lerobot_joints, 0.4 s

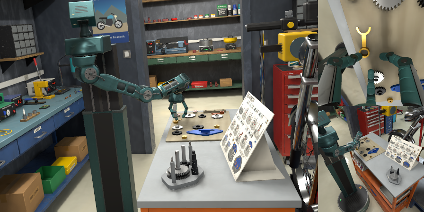R joints -126 56 50 41 -111 89, -300 401 56, 0 1 -100, 64 77 1, 50, tips 0 -33 152, 28 16 152, -28 16 152. Torso joints 658. Base. Camera 1725 609 633, -96 -15 -24, -13 99 -9
{"j1.pos": -126.5, "j2.pos": 56.1, "j3.pos": 49.5, "j4.pos": 41.4, "j5.pos": -110.7, "j6.pos": 89.5, "grip.pos": 34, "thumb_x.pos": 0.0, "thumb_y.pos": -33.5, "thumb_z.pos": 152.3, "index_x.pos": 28.5, "index_y.pos": 16.4, "index_z.pos": 152.3, "middle_x.pos": -28.4, "middle_y.pos": 16.4, "middle_z.pos": 152.1, "t1.pos": 658.3, "forward.pos": 0.0, "left.pos": 0.0, "turn_left.pos": 0.0}

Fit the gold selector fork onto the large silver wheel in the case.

{"j1.pos": -128.8, "j2.pos": 57.3, "j3.pos": 46.1, "j4.pos": 41.1, "j5.pos": -111.4, "j6.pos": 85.1, "grip.pos": 34, "thumb_x.pos": 0.0, "thumb_y.pos": -33.6, "thumb_z.pos": 152.3, "index_x.pos": 28.6, "index_y.pos": 16.3, "index_z.pos": 152.2, "middle_x.pos": -28.8, "middle_y.pos": 16.5, "middle_z.pos": 152.2, "t1.pos": 658.3, "forward.pos": 0.0, "left.pos": 0.0, "turn_left.pos": 0.0}
